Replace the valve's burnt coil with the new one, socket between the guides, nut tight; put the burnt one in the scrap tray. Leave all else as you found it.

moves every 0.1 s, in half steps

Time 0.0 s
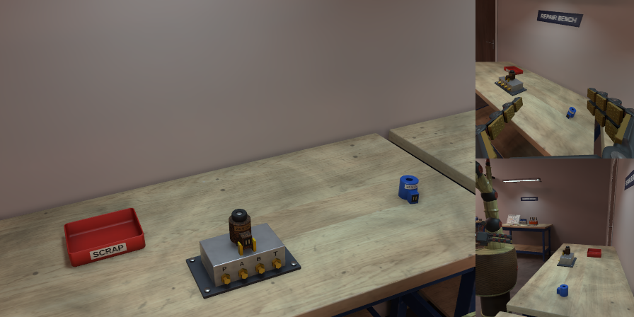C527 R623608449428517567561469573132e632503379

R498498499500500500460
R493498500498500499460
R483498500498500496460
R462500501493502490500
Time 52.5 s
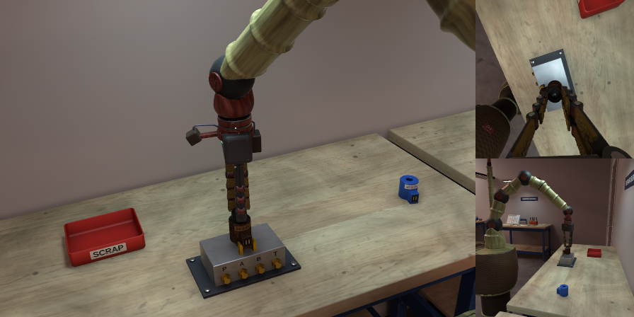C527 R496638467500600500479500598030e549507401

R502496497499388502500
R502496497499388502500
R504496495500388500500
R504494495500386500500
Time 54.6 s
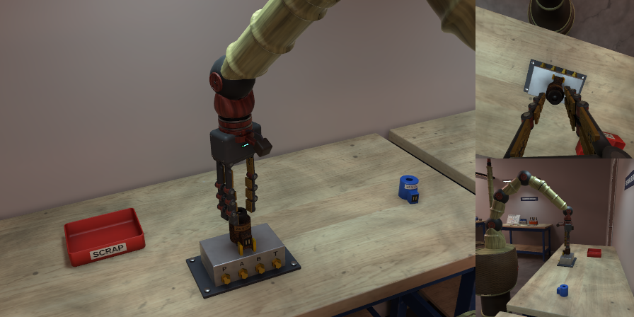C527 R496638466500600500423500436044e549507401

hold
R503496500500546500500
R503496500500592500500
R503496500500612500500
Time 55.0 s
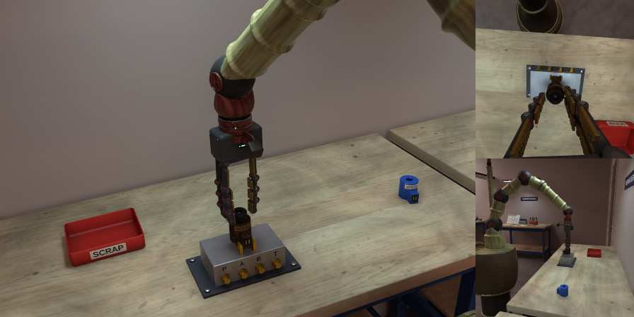C527 R496638466500600500407500463044e550507401

R503496500500614500500
R503496500500614500500
R501496498499614502500
R501496498499614502500
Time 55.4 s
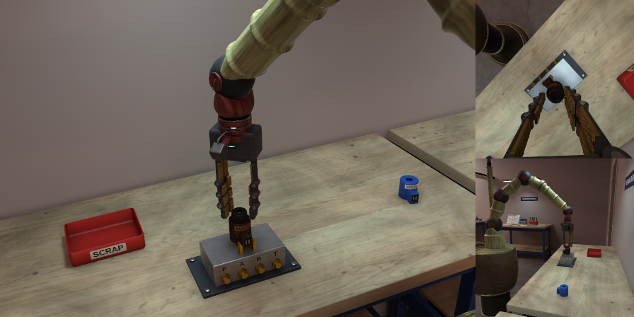C527 R495638466500600500410500544044e550507401

R503498500498612499500
R503498500498612499500
R503498500500614500500
R503496500500614500500
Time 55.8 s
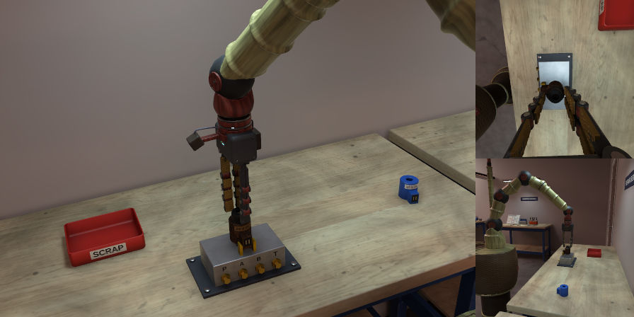C527 R495638467500600500472500596044e549507401

R504496498500612500476
R503496500500612500500
R503498500500606500500
R503498500500568500500
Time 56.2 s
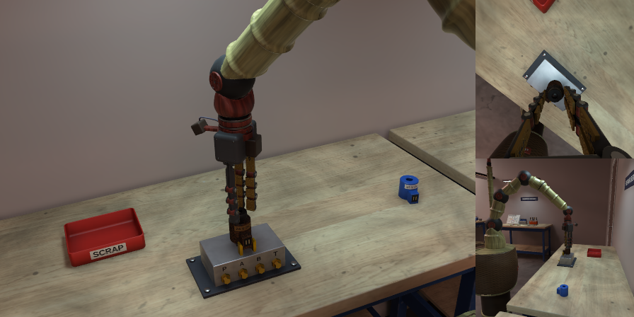C527 R496638466500600500550500586040e550507401

hold
hold
R503496500500500500500
hold
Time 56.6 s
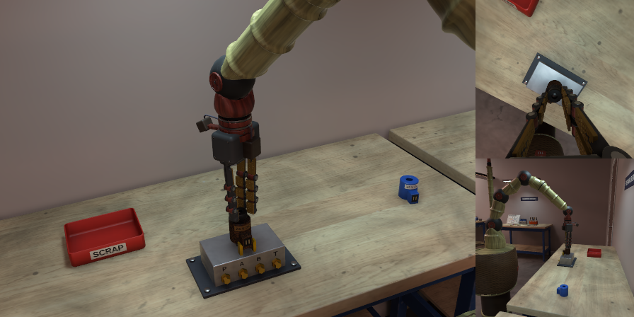C527 R496638466500600500559500580031e550507401

hold
hold
R501496498500454500500
R501496498500408500500
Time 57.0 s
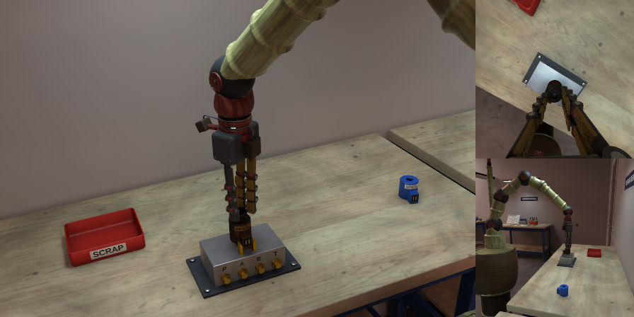C527 R495638466500600500550500587031e549507401

R503496500502388501500
R503496500500388503500
R502494497499388502500
R502496497500386500500
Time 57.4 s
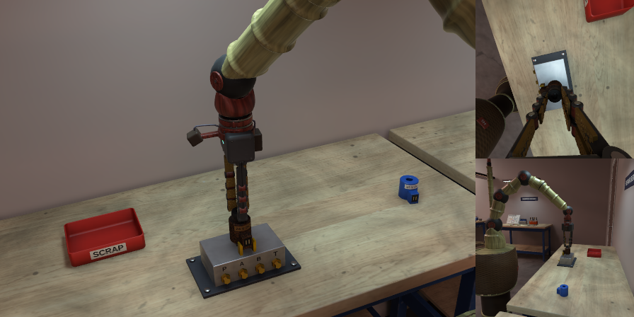C527 R496638467500600500470500596031e550507401

R502496497500386500500
R502496497500388500500
R502496494500388500500
R502498494500386500500
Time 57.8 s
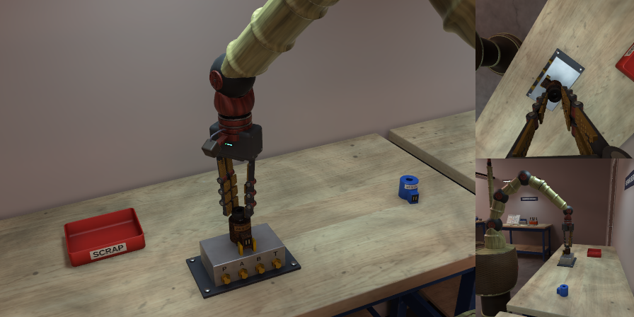C527 R495637467500600501410500543031e550507400

R505498494498386499500
R505498494498386499500
R505498494498388499500
R506498492498394499500
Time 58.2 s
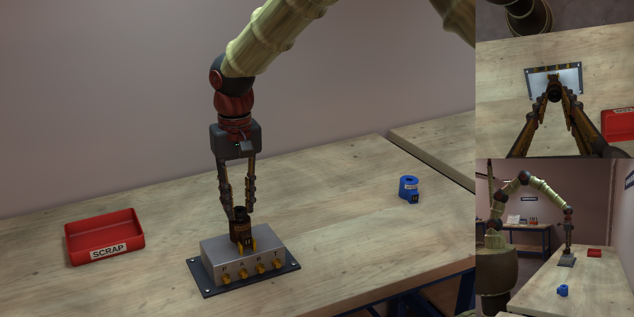C527 R495637467500600501404500472031e550507400

R506498492498432499500
hold
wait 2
R508502493497500498513
hold
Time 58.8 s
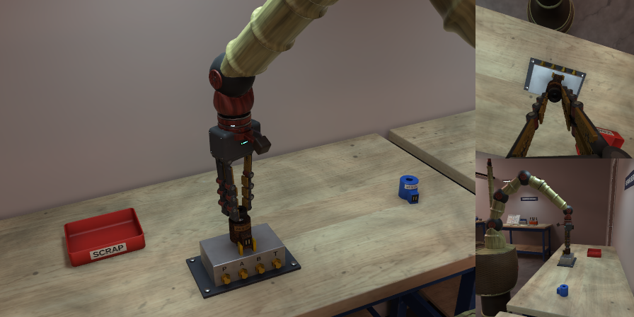C527 R495637467499600501423500436031e550506400

R508504493
Re488498516
hold
hold
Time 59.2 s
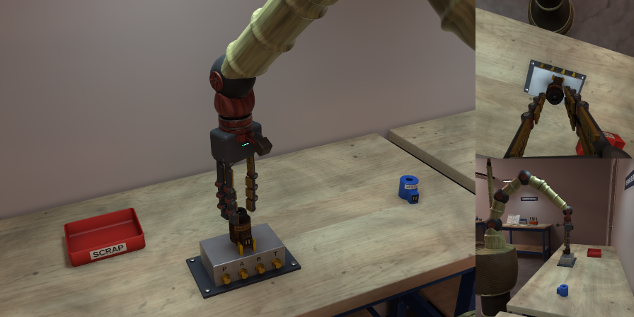C527 R496638466500600500423500436044e549506401

hold
hold
hold
R503496500500546500500
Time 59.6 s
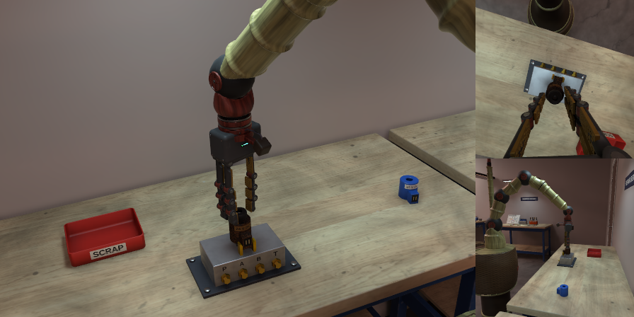C527 R495638466500600500423500436044e549506401

R503496500500592500500
R503498500500612500500
R503498500500612500500
R503496500500612500500
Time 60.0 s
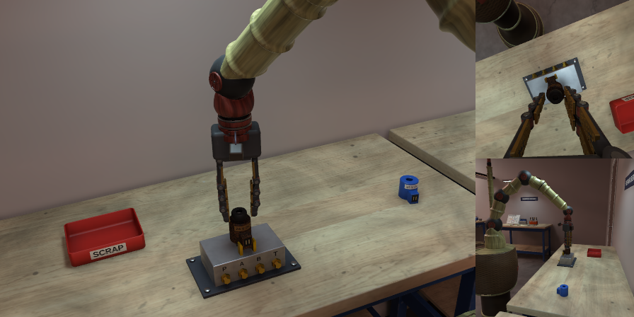C527 R495638466500600500400500504044e549506401

R503496500500614500500
R503496500500614500500
R503498500500612500500
R503498500499612502500
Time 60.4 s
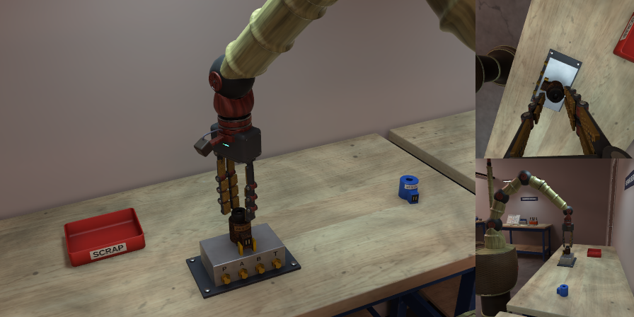C527 R495638467500600500436500577044e549506401

R503498500499614502500
R503496500500614500500
R502496497498612499476
R502496497498612499500
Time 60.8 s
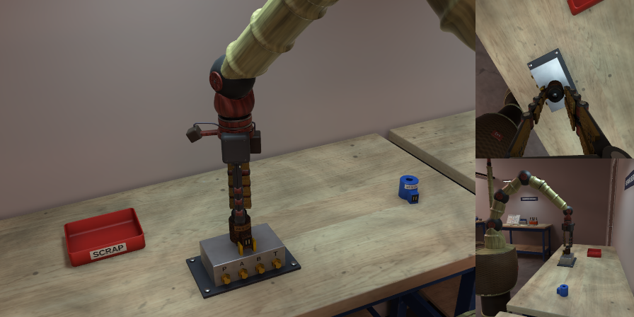C527 R495638466500600500513500599044e549507401

R503498500500604500500
R503498500500566500500
R503496500500526500500
hold
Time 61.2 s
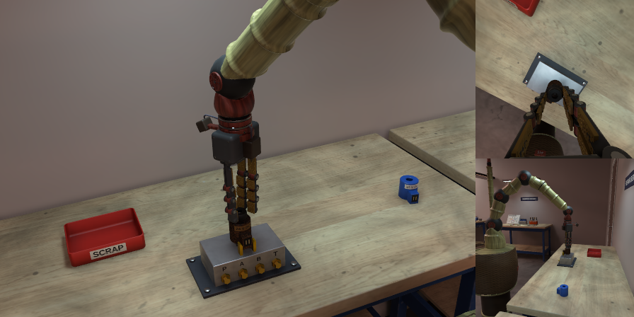C527 R496638466500600500559500580033e549507401

hold
R503498500
hold
hold
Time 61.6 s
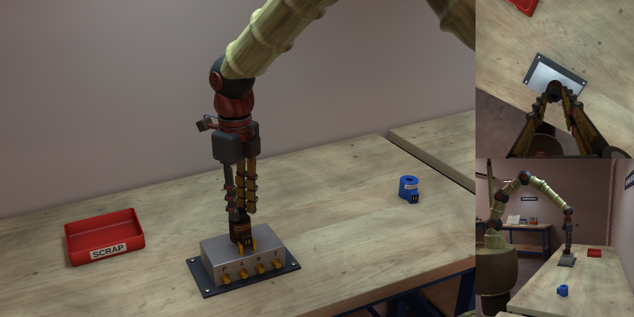C527 R495638466500600500559500580031e549507401

R503496500500454500500
R503496500502408501500
R503496500502388501500
R501496498502388501500
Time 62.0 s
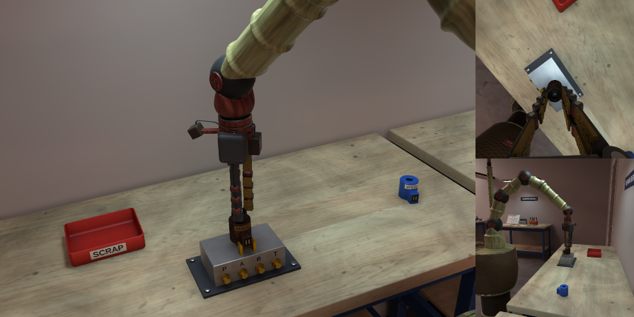C527 R496638467500600500511500599031e550506401

R501496498500388500500
R502496497500386500500
R501496496499386502500
R502496494499388502500
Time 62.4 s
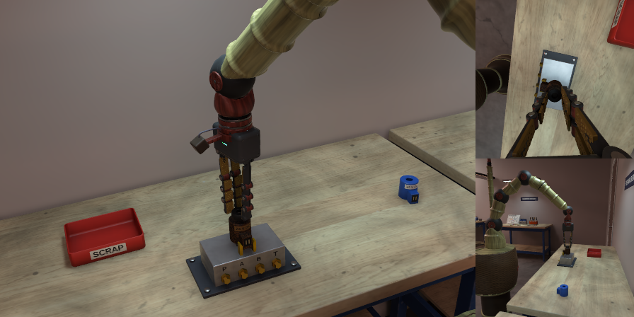C527 R496638467500600501434499575031e550506401

R502494494500388500500
R503494492500386500500
R503496492498386499500
R505496494498388499500
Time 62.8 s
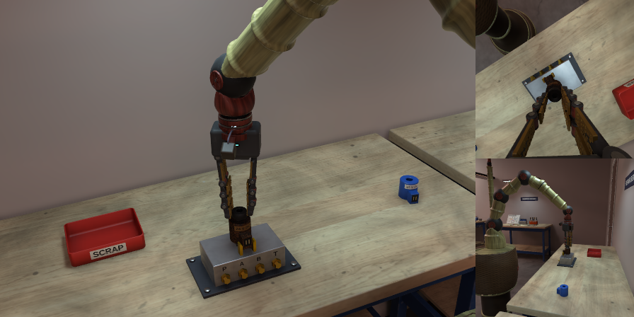C527 R495637467499600501400499502031e550506401

R505498494498388499500
R506498492498394499500
R506498492498432499500
hold
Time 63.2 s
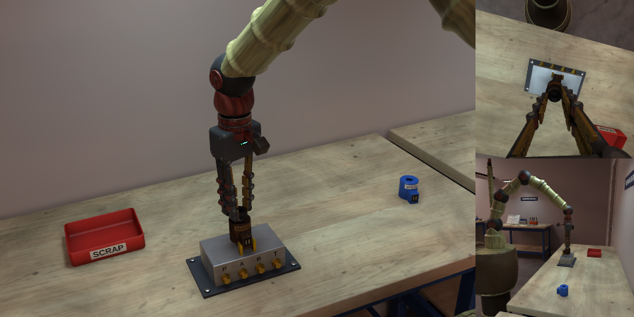C527 R495637467499600501420500440031e550506400

R508498493
R508498493497500498500
hold
R508498493497500498513
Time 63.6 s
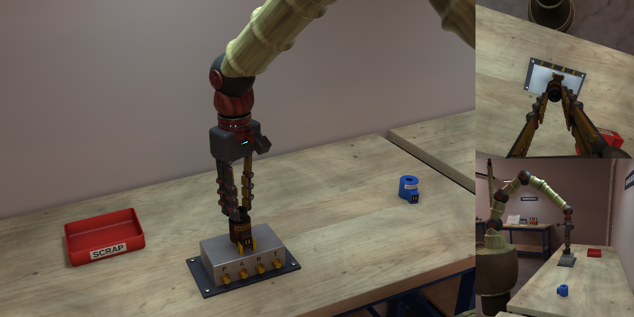C527 R495637467499600501423500436031e550506400

R508500493
R508502493
hold
hold
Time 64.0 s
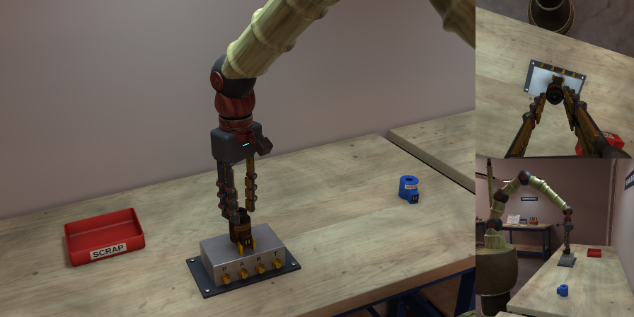C527 R496638466500600500423500436043e550506401

R500498503500502500500
hold
hold
hold
hold
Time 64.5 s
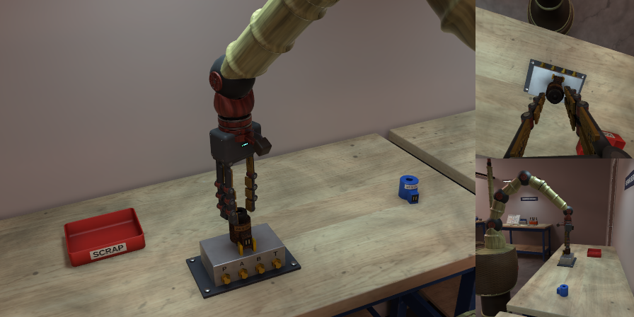C527 R495638466500600500423500436044e550507401

Re493496510
hold
hold
R504498498500546500500
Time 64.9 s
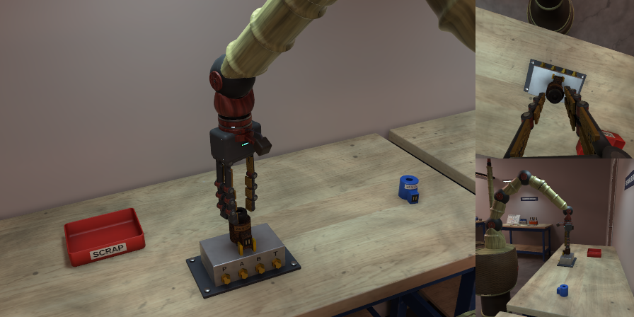C527 R495638467500600500423500436044e549506401

R504498498500592500500
R504498498498612499500
R503498500498612499500
R502496501500612500500
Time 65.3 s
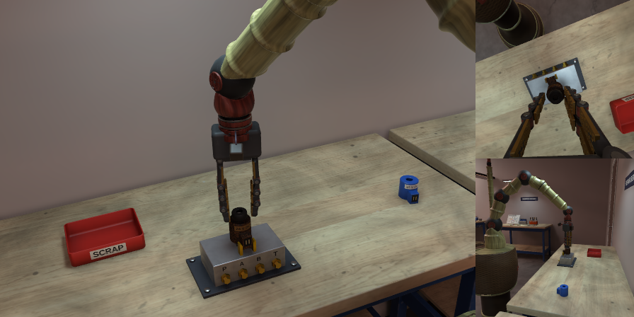C527 R496638466500600500400500494044e549506401

R503498500500612500500
R504498498500614500500
R503498500500614500500
R501496498500612500500
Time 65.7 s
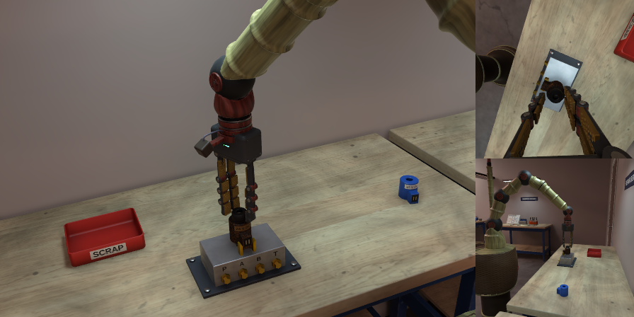C527 R496638466501600500428500570044e549506401

R501496498499612502500
R503498500499614502500
R503498500500614500476
R503498500498612499500
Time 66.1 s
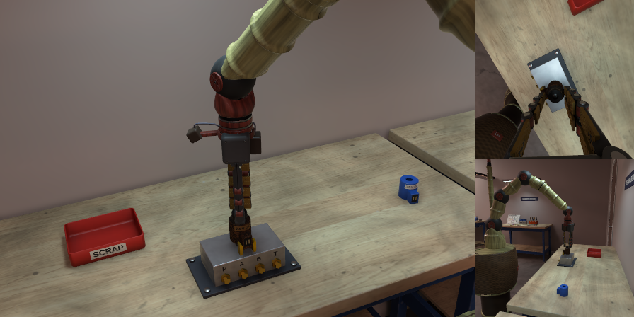C527 R496638466500600500513500599044e549506401

R503496500500604500500
R503498500500568500500
hold
hold
